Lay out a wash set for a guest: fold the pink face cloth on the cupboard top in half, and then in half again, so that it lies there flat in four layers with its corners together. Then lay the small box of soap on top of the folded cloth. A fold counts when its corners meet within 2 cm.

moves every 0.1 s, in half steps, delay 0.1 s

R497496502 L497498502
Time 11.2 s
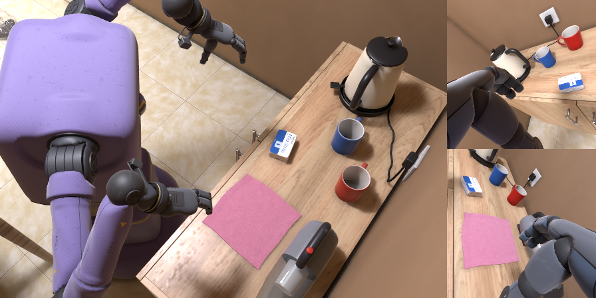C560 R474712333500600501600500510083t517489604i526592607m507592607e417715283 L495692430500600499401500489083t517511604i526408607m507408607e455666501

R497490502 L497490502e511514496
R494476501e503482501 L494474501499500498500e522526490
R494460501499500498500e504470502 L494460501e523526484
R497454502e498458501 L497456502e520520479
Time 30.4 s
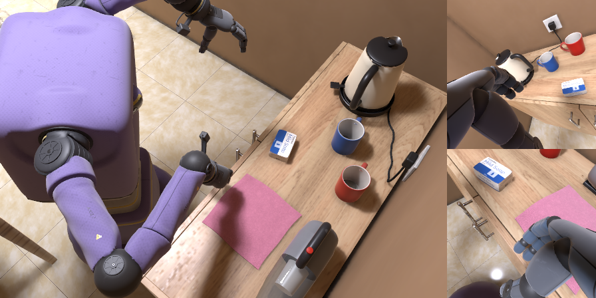C560 R488748373468582548587545481042t517506606i526564606m507564606e438695291 L495682430500600499401500489083t517511604i526408607m507408607e462675495

R496486438497496488500
R493486437496496486500
R492484438495496487500
R490482439492496486500
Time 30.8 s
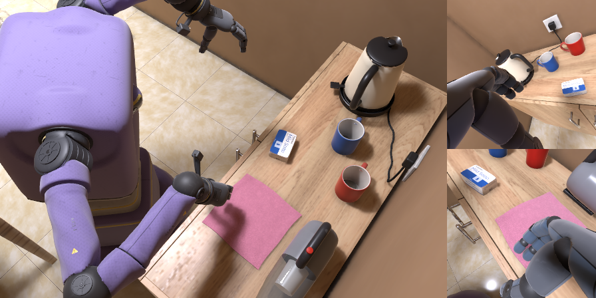C560 R488745358474585546592536483042t517506606i526564606m507564606e424698285 L495682430500600499401500489083t517511604i526408607m507408607e462675495

R489480442489494485500
R488478444487494486500e448504491
R488478447486494487500e453502495 Le501506497
R487478450486494487500e463552501
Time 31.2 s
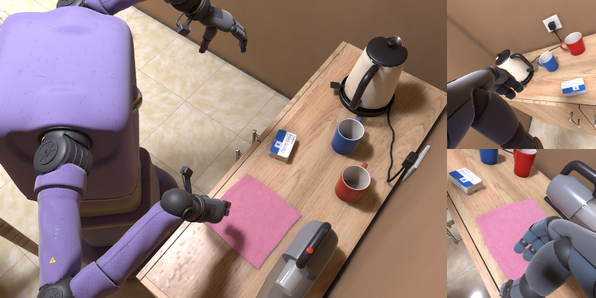C560 R486741345482591538596525485042t517506606i526564606m507564606e411701282 L496682430500600499401500489083t517511604i526408607m507408607e462675495

R487478454487494489500e487638517 Le502506496
R486464452483492487500e518722563
R483464455479486484500e520688558
R486480471478478485500e531658549
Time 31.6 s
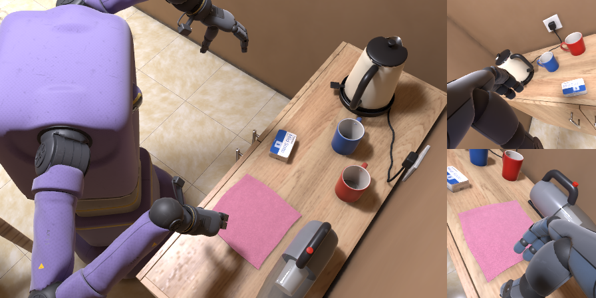C560 R483736333488595530596518481042t517506606i526564606m507564606e404715284 L495682430500600499401500489083t517511604i526408607m507408607e462674495

R497476479478474485500e536606537
R498470480478478485500e520548518
R490472478483488491500e496492498
R487474478484492493500e487476489
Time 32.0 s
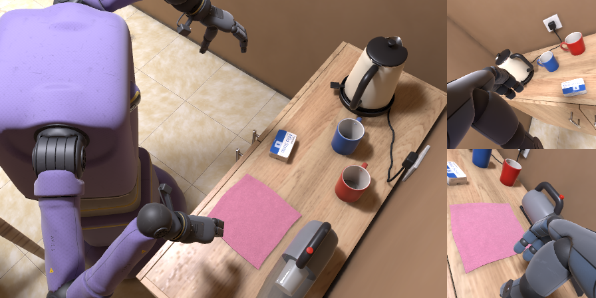C560 R482733327493599515599508492042t517506606i526564606m507564606e407727288 L496683430500600499401500489083t517511604i526408607m507408607e462675495

R492476482487494494500e487478489
R495480487490494494500e490480492
R494480490490494494500e492484493
R492484491491496496500e495486496
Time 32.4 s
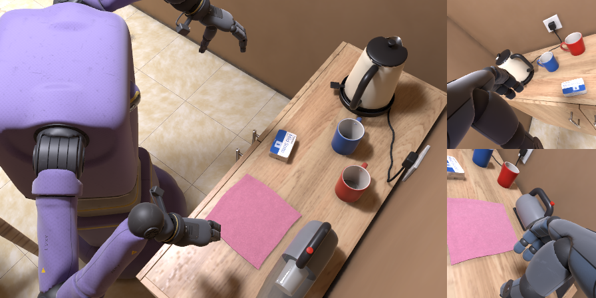C560 R481728323497600506600503497042t517506606i526564606m507564606e404724286 L496682430500600499401500489083t517511604i526408607m507408607e462675495

R493486492494496497500e495488496
R495488496495496499500e498490497
R496490498495498499500e501490497
R497492499496498498500e499492498
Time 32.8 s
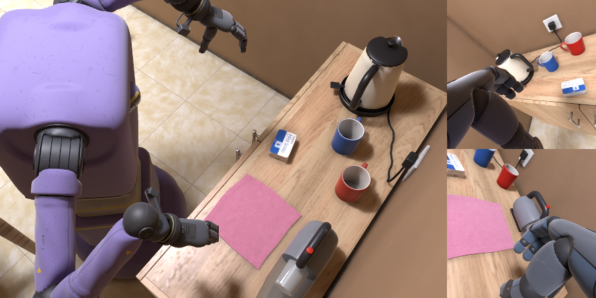C560 R480726321499600501600501500042t517506606i526564606m507564606e403722286 L496682430500600499401500489083t517511604i526408607m507408607e462675495

hold
R498496501
hold
hold
hold
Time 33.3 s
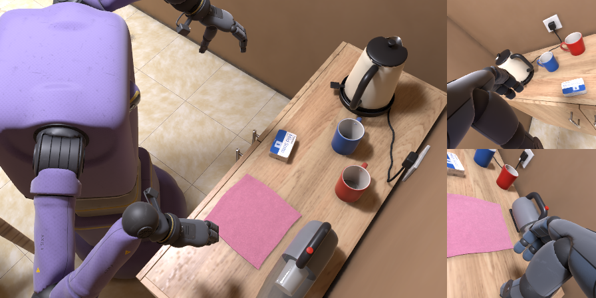C560 R480726320500600500600500501042t517506606i526564606m507564606e403722286 L496682430500600499401500489083t517511604i526408607m507408607e462675495

Re505504501
Re512514505
Re519526510
Re524532514
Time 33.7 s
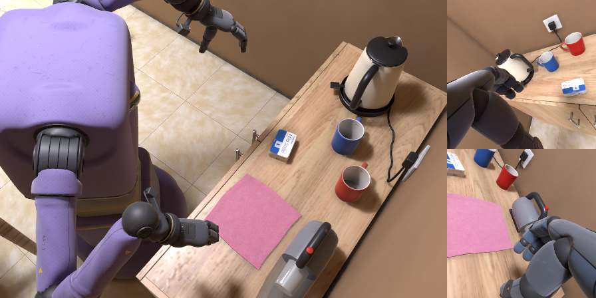C560 R480726320500600500600500501042t517506606i526564606m507564606e405725287 L496682430500600499401500489083t517511604i526408607m507408607e462675495

Re525532515
Re526532517
R498496501e527532519
Re531532521
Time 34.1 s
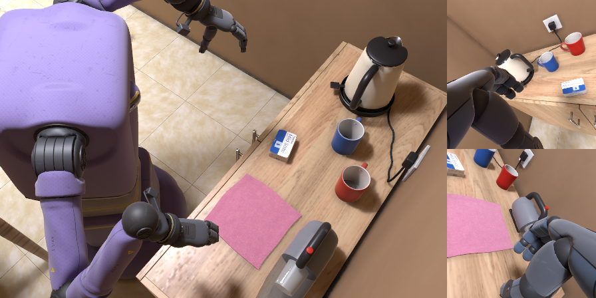C560 R480726320500600500600500501042t517506606i526564606m507564606e411733291 L495682430500600499401500489083t517511604i526408607m507408607e462675495

Re528530521
R497496502
hold
hold
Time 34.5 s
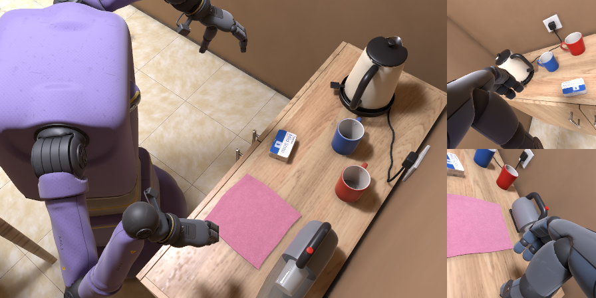C560 R480726320500600500600500501042t517506606i526564606m507564606e414737294 L495682430500600499401500489083t517511604i526408607m507408607e462675495

hold
R516512523499510498500e497480488
R531528545500520500500e497454474
R534532550500520500500e509448476
R531528545500518500500
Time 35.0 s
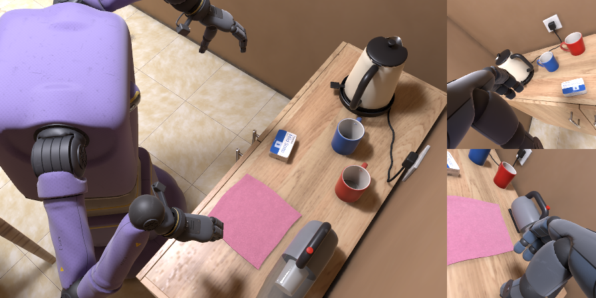C560 R485730326499600500600500491042t517506606i526564606m507564606e415729290 L496682430500600499401500489083t517511604i526408607m507408607e462675495

R529526546502518499500e532452488
R526526545502520499500e541458495
R521526541501520497500e547490510
R521526541499520498500e558526529
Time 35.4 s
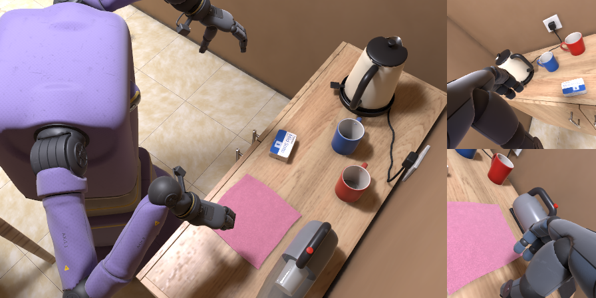C560 R491736336500600500597500477042t517506606i526564606m507564606e423722289 L496682430500600499401500489083t517511604i526408607m507408607e462675495

R522526545500520500500
R520532558500526500500e571550554
R516540567500532500500e573538557
R508534562500530500500e563520549
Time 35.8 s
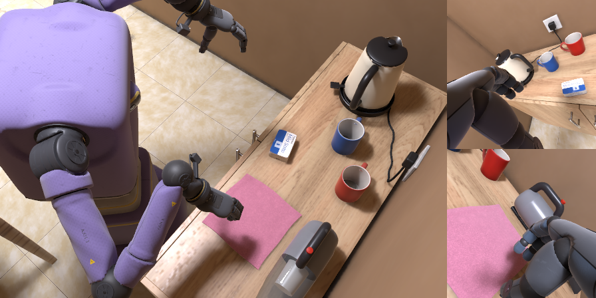C560 R496744347500600500591500459042t517506606i526564606m507564606e438731300 L496682430500600499401500489083t517511604i526408607m507408607e462674495

R500526551500524500500e551490528
R495524547500522500500e551458512
R493524543500522500500e553442511
R494524541500522500500e552442518
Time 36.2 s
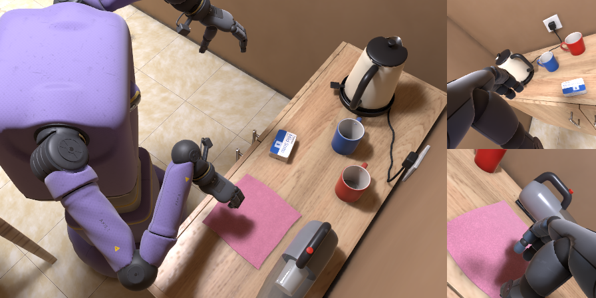C560 R497750358500600499582500442042t517506606i526564606m507564606e449724305 L495682430500600499401500489083t517511604i526408607m507408607e462675495

R494520538501520502500e548452523
R495512524501512502500e531472517
R495502507500504500500
hold
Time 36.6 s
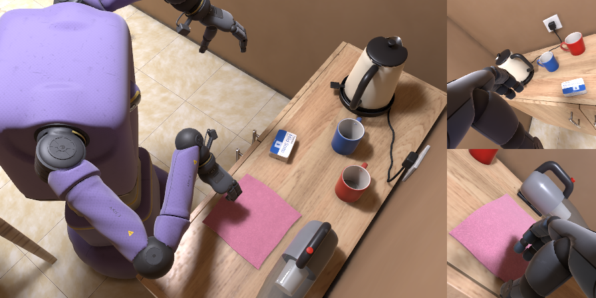C560 R496754364500600499574500433042t517506606i526564606m507564606e456718308 L496682430500600499401500489083t517511604i526408607m507408607e462675495

hold
R501520502e500498500
R503540501e500498500
R503538501e499506503
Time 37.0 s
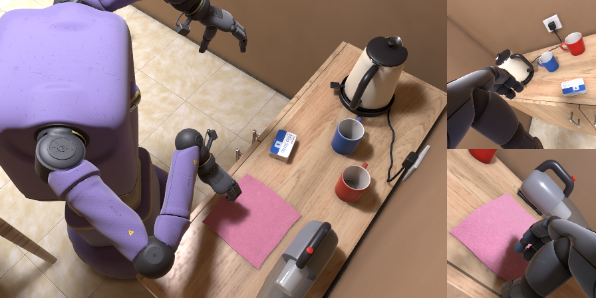C560 R496758364500600499574500433042t517506606i526564606m507564606e455717308 L495682430500600499401500489083t517511604i526408607m507408607e462675495

R501528502e499510503
R498524501e499510503
R497522502
R497512502
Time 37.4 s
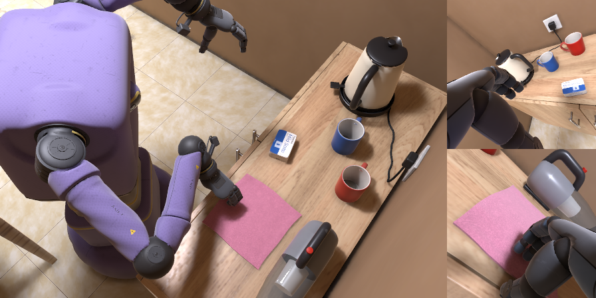C560 R497765364500600499574500433042t517506606i526564606m507564606e455719308 L496682430500600499401500489083t517511604i526408607m507408607e462675495

hold
hold
R487502510501500502500
R477502520
